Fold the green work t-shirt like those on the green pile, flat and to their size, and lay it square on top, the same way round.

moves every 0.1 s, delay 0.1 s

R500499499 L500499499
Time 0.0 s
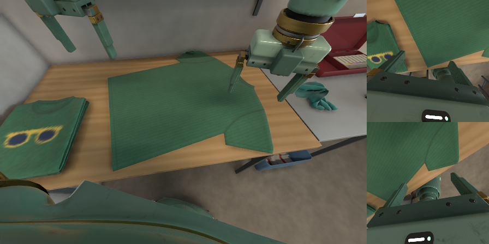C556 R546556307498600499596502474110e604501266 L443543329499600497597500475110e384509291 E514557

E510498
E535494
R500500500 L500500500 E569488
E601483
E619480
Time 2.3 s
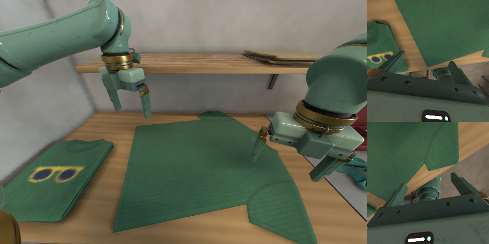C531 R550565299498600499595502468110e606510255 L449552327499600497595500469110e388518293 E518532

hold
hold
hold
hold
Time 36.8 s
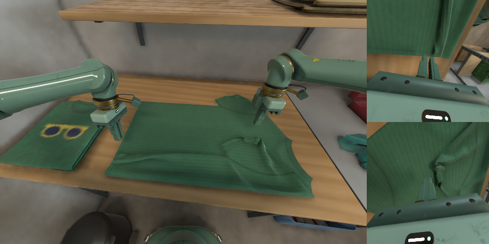C549 R573596325498599487489486402000e620530277 L439599307494596474489474404002e382542279 E500550

R498503468513500499500 L496507473509500499497
R499504470512500499500 L497508476509500499500
R499505472511500499500e516503474 L497509479509500499500
R499509473510500499500 L496511480508500499500
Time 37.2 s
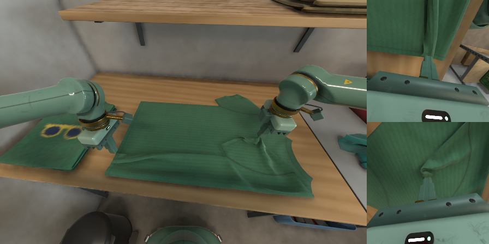C549 R572598312499600506488506401000e629532264 L438602297496599488489488401000e375544270 E500550

R499514474508500499500 L496513481507500499500
R500518480507500499500 L498514486506500499500
R500519488506500500500 L499514492505500500500
R500517494504500500500 L499513496503500500500
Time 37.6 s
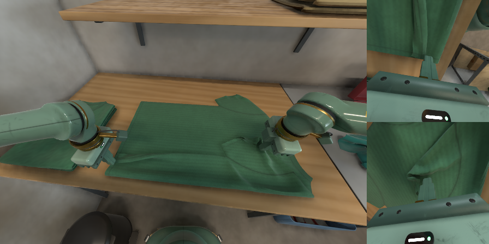C549 R572604303501598518489518402000e632536258 L437608291497600498489498401000e371547264 E500550

R500513498503500500500 L499511498
R500509500 L500508499
R500506500502500500500 L500505500
R500503502 L500502502
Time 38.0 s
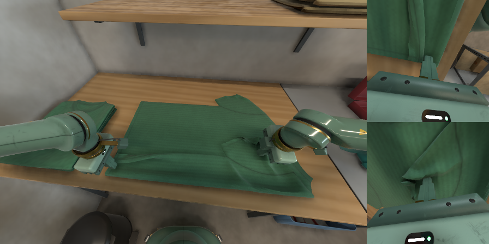C549 R572610302501598522488522403000e633537257 L437612290497600500489499401000e371549263 E500550

R501501504 L500501504
R501500507 L501500507
R501499510 L502499509
R501499512 L501499511
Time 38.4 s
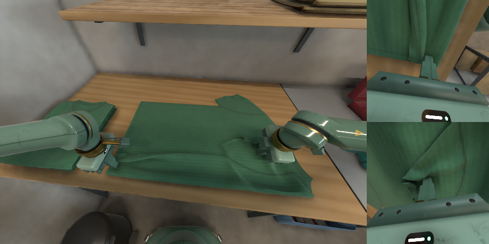C549 R572610304501597523489523403000e632537259 L437613292497600500489499401000e372549264 E500550

R502499514 L501499513
R502499515 L501499514
R503499516 L502499515
R503500517 L502500515
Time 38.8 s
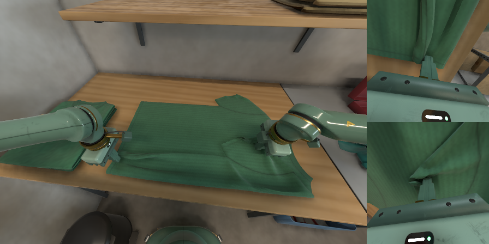C549 R573610310501597523488522403000e631537262 L437612298497600500489499401000e374549267 E500550

R502500517 L501500515
R502499517 L501500516
R502499518 L501499516
R502499518 L501499516
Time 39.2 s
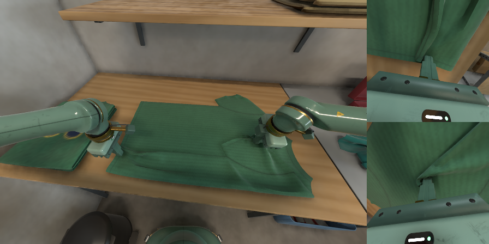C549 R574610318501597523489522403000e629537265 L438613304497600499489499401000e376550271 E500550

R502500519e493497511 L502500516
R502500519e493497511 L502500517
R502499519e492497512 L502500517
R501499519499500500500 L502499517
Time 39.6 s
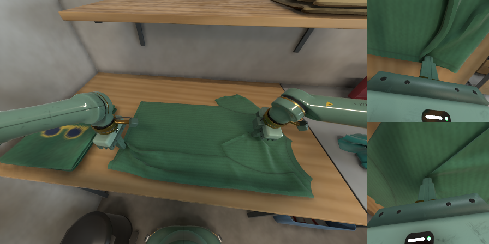C549 R575610326501597522489522403000e626536270 L439613311497600499489499401000e379551274 E500550

R502498520 L502498518
R502497521499500500500 L502497519
R502496521499500500500 L502496519
R502496521498500500500 L502496520
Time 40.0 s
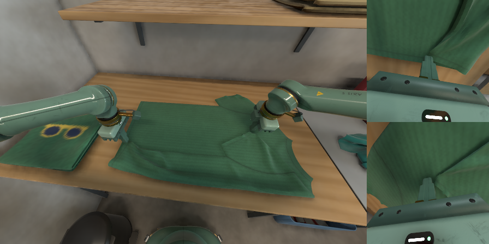C549 R575609334501598521488521403000e622535275 L439612319497600499489499401000e382550278 E500550

R502495522498500500500 L502495521
R502492523497500500500 L502491521
R501488523497500500500 L502488522
R500485521497500501500 L502485522
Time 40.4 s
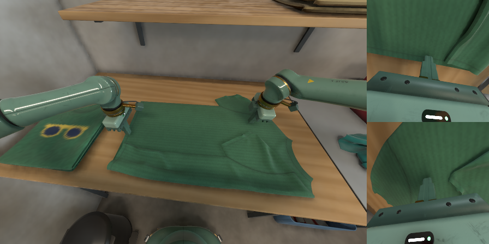C549 R576607344500599516488516402000e617534281 L440609328497600499489499401000e387549283 E500550

R500484520497500501500 L502484519
R500487516498500500500 L502486515
R499491510 L501490511
R499495504
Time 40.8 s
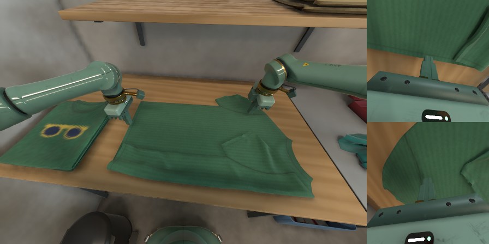C549 R576601352500599513488512401000e612532285 L441604335497600499489499401000e390547286 E500550

R500498501500500500500
R500499500 L500499499
hold
L500499500
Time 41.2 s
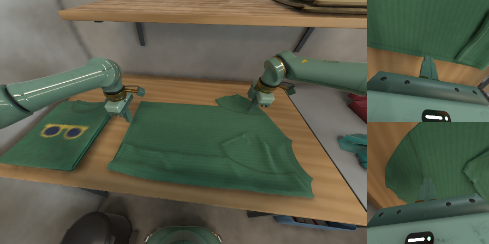C549 R576601352500599512488512401000e611532286 L441603336497600500489499401000e391547287 E500550

R500498499 L500498500
Re502502500 Le498505502
Re504506501 Le496508503
Re506509501 Le495509504
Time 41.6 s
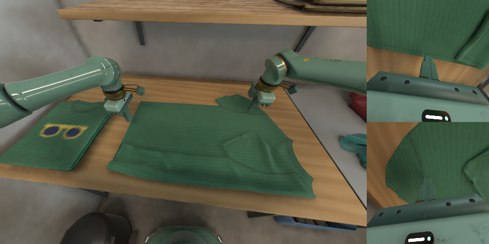C549 R576598351500599512488512401000e612530285 L441600335497600500489499401000e390546286 E500550

Re505509501 Le495507504
R500499499e504509502 L500499499e496507504
R501500500e503507502 L500500499e497506504
Re502505501 Le497504502
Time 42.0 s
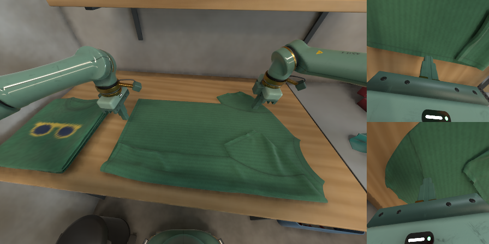C549 R576591347500599513488512401000e614527281 L441593331497600500489500401000e388542284 E500550

hold
R499499499
hold
hold
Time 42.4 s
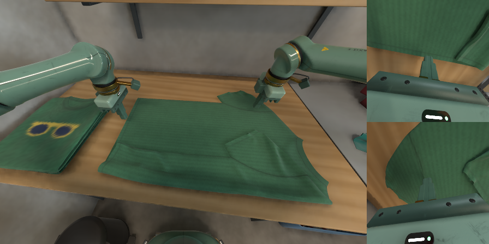C549 R576590347500599513488513401000e615527281 L441592331497600500489500401000e388541284 E500550

hold
B501500501
B504500502
B508500505
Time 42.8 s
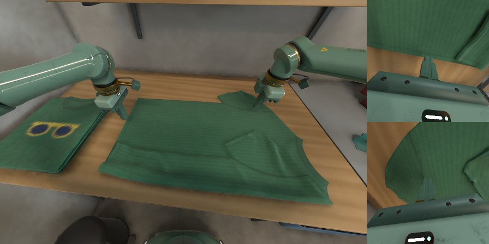C549 R576590347500599513488512401000e614527281 L441592331497600500489500401000e388541284 E500550

R500500500 B512500508
B514500511
B516499512
B516499511
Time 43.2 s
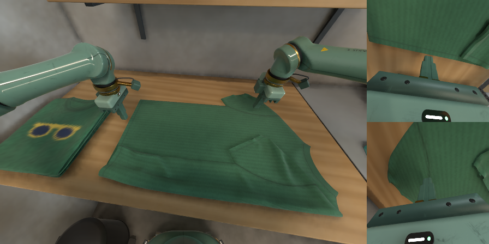C549 R576590347500599513488512401000e615527281 L441592331497600500489499401000e388541284 E500550

B514500509
B511500508
B506500505
hold
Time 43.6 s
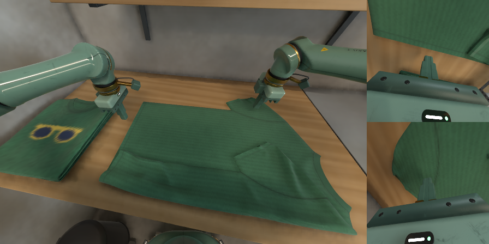C550 R576590347500599512488512401000e615527281 L441592331497600500489499401000e388541283 E500550

hold
hold
hold
R501500502500500500538 L502500504500500500534
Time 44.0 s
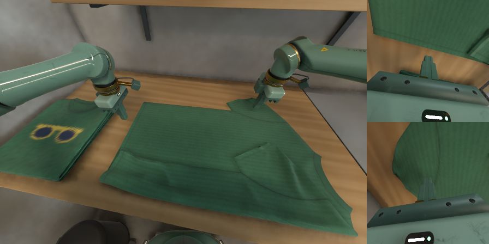C549 R576590347500599512488512401000e614527281 L441592331497600500489499401000e388541284 E500550

R503500505499500500500 L504500508
R506502509498501500500 L507502515500501500500
R507504512498501500500 L510504521
R508504514498501500500 L511504525500501500500
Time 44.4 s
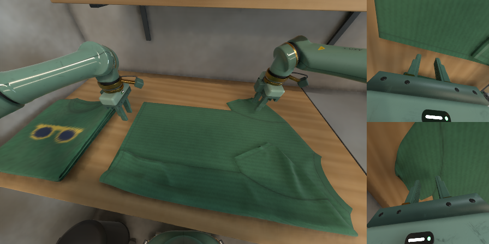C549 R578591351500599510487510401038e612527283 L444593337497600499488499401034e393542288 E500550

R508503515498502500500 L511503525501502500500
R508503515498502501500 L511503525
R509503515498501500500 L511503525501501500500
R509503515498501500500 L511504525500501500500
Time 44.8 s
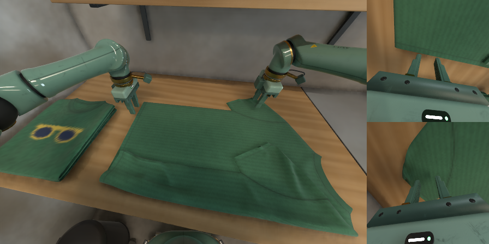C549 R581593357499600507485506401038e607529288 L448595348497600499486499401034e403543294 E500550

R508503515498501500500 L511504525501501500500
R508503515498501500500 L511503525501501500500
R508502514498501500500 L511503524501502500500
R507502511498501500500 L509502519
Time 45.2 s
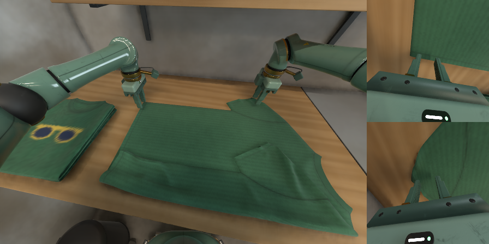C549 R585594363499600503484503401038e599531293 L453597358497600499484499401034e414545299 E500550

R504501508 L506501512
R502500503 L502500506
hold
hold
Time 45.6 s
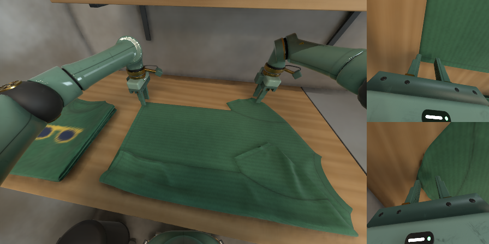C549 R586595366499600502483502401038e596532295 L454597361497600500484499401034e419545300 E500550

R500499500 L500499499
hold
hold
R500501500 L500501500
R500503500 L499503500
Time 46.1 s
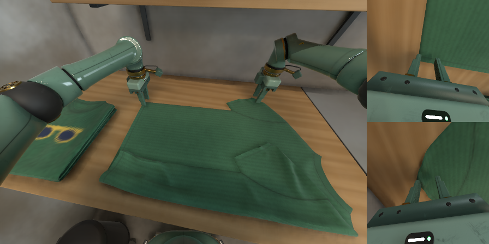C549 R586595366499600502483502401038e596532295 L454597361497600500484499401034e419545300 E500550

R500506501 L499506500
R500508501 L499507499
R500508501 L500508499
R500507500 L500507499
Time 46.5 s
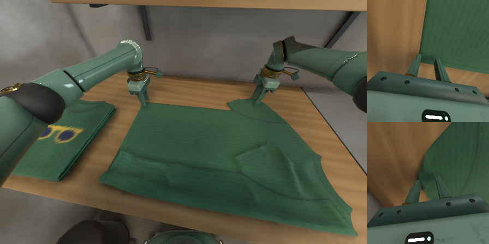C549 R586598366499600502483502401038e594534296 L454600361497600500484499401034e419547300 E500550

R499506500 L500506500
R499505500 L500505500
R500505500 L500505499
R500504499 L500504499
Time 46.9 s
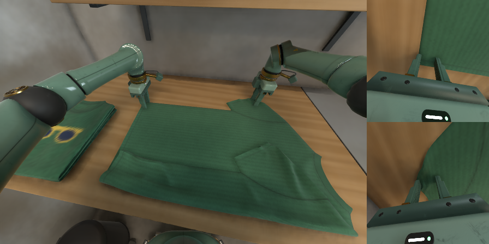C549 R586601367499600502483502401038e594536296 L454603362497600500484499401034e419548300 E500550

R500503499 L500503500
R500502499
hold
hold
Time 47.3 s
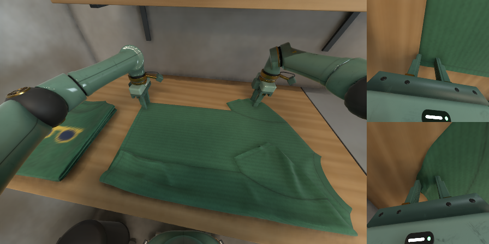C549 R586601367499600502483502401038e594536296 L454604362497600500484499401034e420548300 E500550

hold
R500502500500500500497 L500503499500500500497
L500503499500500500496
R500502499500500500497
L500503500500500500497
R500502500499500500497
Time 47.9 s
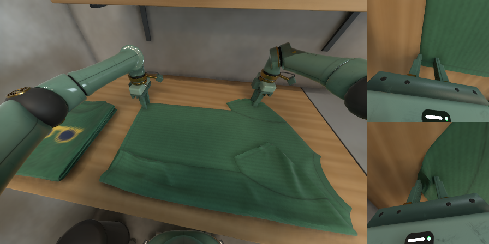C549 R586602367499600503483502401032e594536296 L454604362497600500484499401027e419548300 E500550

L500503500500500500497
R500502500500500500497
L500503500500500500497
R501502500500500500497
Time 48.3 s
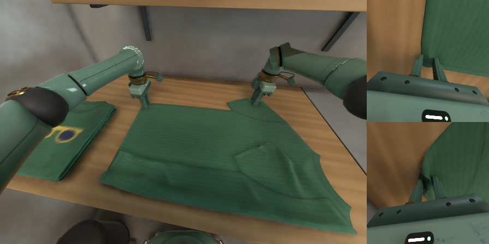C549 R586602367499600502483502401027e594537296 L454604362497600500484499401022e420548300 E500550

L500503500500500500497
R500502500500500500497
L500503500500500500497
R500502500500500500497
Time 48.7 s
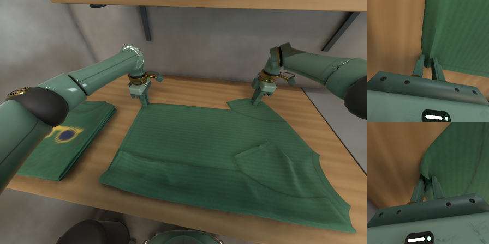C549 R586601367499600502483502401021e594537296 L454604362497600499484499401016e420548300 E500550

L500503500500500500497
R500502500500500500497
L500503500501500500497
R500502500499500500497
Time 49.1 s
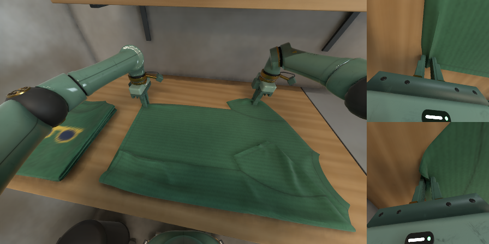C549 R586601367498600503483502401016e594537296 L454603362497600500484499401011e419548300 E500550

L500503500500500500497
R500502500500500499497
hold
R501502499500500500497
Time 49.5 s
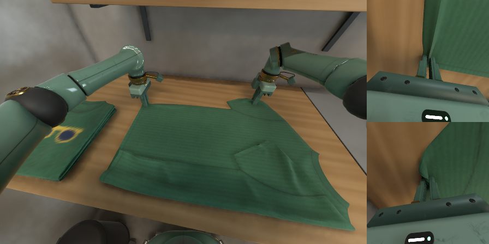C549 R586601367499600502483502401010e594537296 L454603362497600500484499401007e419548300 E500550

hold
R500502500
hold
hold
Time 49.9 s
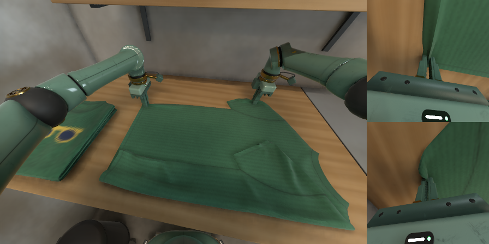C549 R586601367499600502483502401005e594537296 L454603362497600500484499401007e419548300 E500550

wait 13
R500502500500500500497 L500503500500500500497
hold
hold
R500502500500500500504
L500503500500500500497
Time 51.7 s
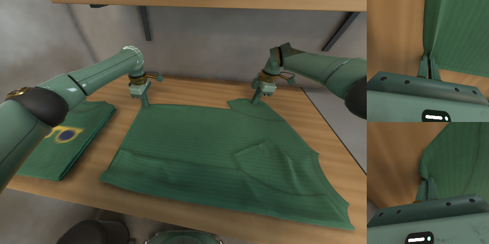C549 R586601367499600502483502401005e594537296 L454603362497600500484499401005e419548300 E500550

L500503500500500500504
R500502500500500500504 L500503500500500500504
L500503500500500500504
hold
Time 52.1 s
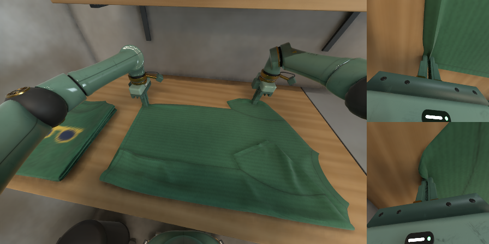C549 R586601367499600503483502401004e594537296 L454603362497600500483500401004e419548300 E500550

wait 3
R500499498501500499500 L500501499501500499500
R500495495504500499500 L500499498502500499500
R500490492507500499500 L500496496503499499500
R499485488510500499500 L500492495505499499500
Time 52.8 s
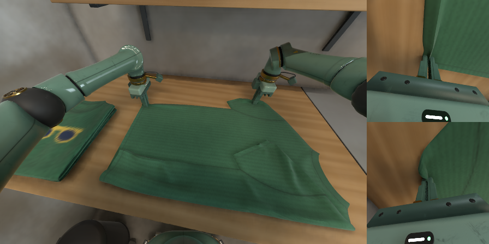C550 R586600365500600506483506402003e601534292 L454603361498600502483502401004e416548299 E500550

R498480485512500498500 L499488493507500499500
R497477483514500498500 L499486492507500499500
R496477482515500499500 L499486492508500499500
R496478481515500499500 L500488492508500498500
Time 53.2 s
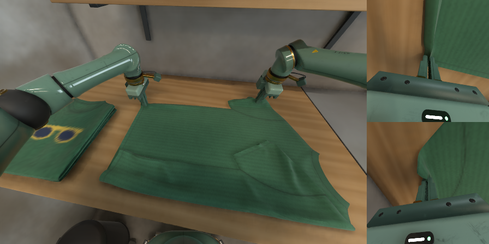C549 R585592359503597525483525405003e615529281 L454599359499599512484512402004e408547296 E500550

R496478480512500498500 L499489492508500498500
R497479479510500498500 L498490491508500499500
R497480478510500498500 L498491490507500499500
R497481478510500499500 L499492489506500499500
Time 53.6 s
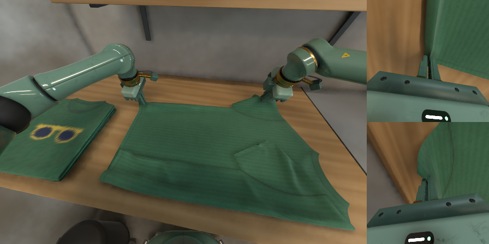C549 R584584351505591541484542411003e624527270 L453594355501597524484524404004e400547292 E500550

R497482478508500499500 L498493489505500499500
R496484478507500499500 L498493489505500499500
R496486476506500499500 L498493488506500499500
R496487475505500499500 L498494487506500499500
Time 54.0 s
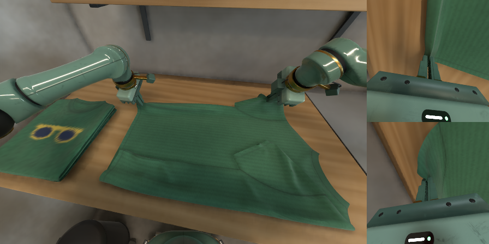C549 R582577341507585552485553416003e629527261 L453591351502595532485531406004e395546288 E500550

R496487474504500499500 L497495486506500499500
R496488474503500499500 L497495486505500499500
R496490477503500499500 L498495487505500499500
R497493480503500500500 L499496490504500499500
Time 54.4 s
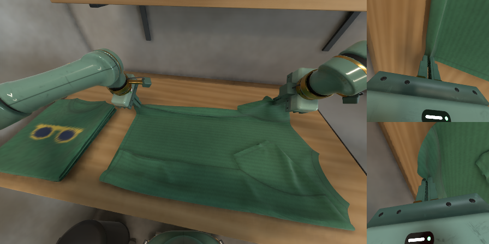C549 R581572331508582557486558420003e633527254 L452589346503592539485539409004e389547284 E500550

R498496485502500500500 L499498493503500499500
R499497490 L499499495502500500500
R499498495 L499499497
hold
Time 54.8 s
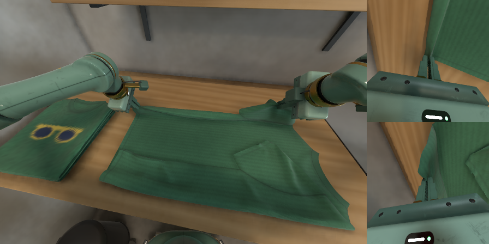C549 R580570325508580559486560421003e634528251 L451589343504590543485543411004e387547282 E500550

hold
R500500500
hold
hold
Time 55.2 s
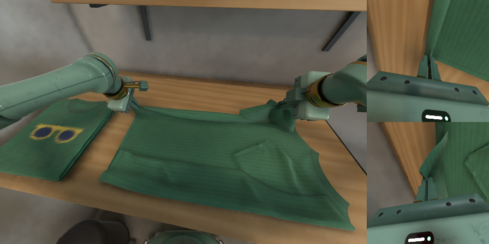C549 R580570325508580559486560421003e634528251 L451589343504590543485543411004e387547282 E500550

hold
hold
hold
hold
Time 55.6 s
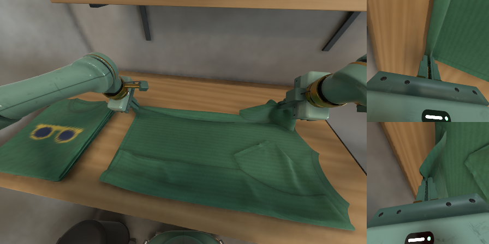C549 R580570325508580559486560421003e634528251 L451589343504590543485543411004e387547282 E500550

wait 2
R500499500
R500499501 L500500501 B499500500
R499499503 L499500502 B497500499
R499499505 L499499504 B495501498
R498499507501499500500 L499498505 B494501498
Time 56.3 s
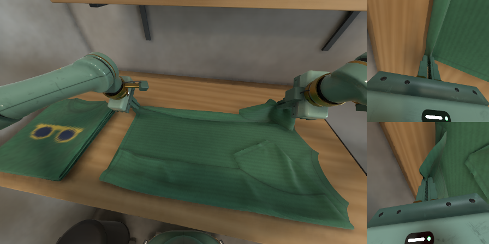C549 R579570326508580559486560421003e633527252 L451589344504590543485543411004e387547283 E500550

R498499509 L498499506 B492501498
R498500511 L497500508501499500500 B490501497
R498499511e496494509 L497499509 B489501496
R497499513500499500500 L497499510500499500500 B488501496
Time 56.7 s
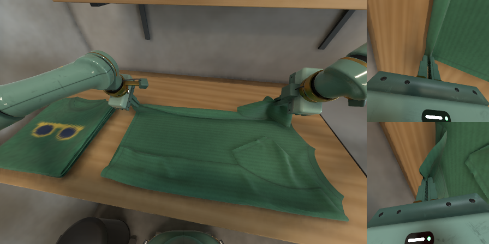C549 R579570331507580560487560421003e632526255 L450588347503590543486543411004e388547283 E500550

R497499515500499500500 L497500512500499500500 B487501496
R497499517 L496499513 B486501496
R497499517501499500500 L496499513501499500500 B484502495
R497499518 L496499513 B483502495
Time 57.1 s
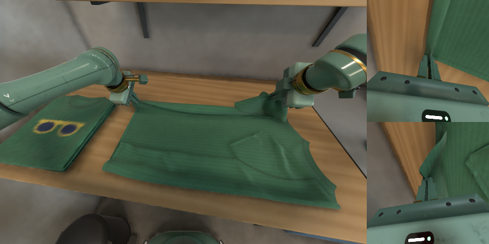C550 R577570338506580559488560421003e629524260 L449588353503590543487543411004e390547285 E500550

R496499518501499500500 L495499513501499500500 B483502495
R496499519501499500500 L495499514500498500500 B483501495
R496500519500498500500 L496500515 B483501494
R496499519 L496498515 B483502494
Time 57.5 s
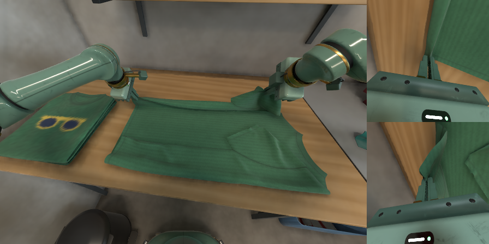C549 R576570346505580560489560421003e626524266 L447588359502590543489543410004e393548287 E500550

R496499519 L495499514501499500500 B483502495
R495498518501499500500 L495499514 B484502495
R496499517 L496499513501499500500 B484502495
R497500517501499500500 L496499513 B485502495
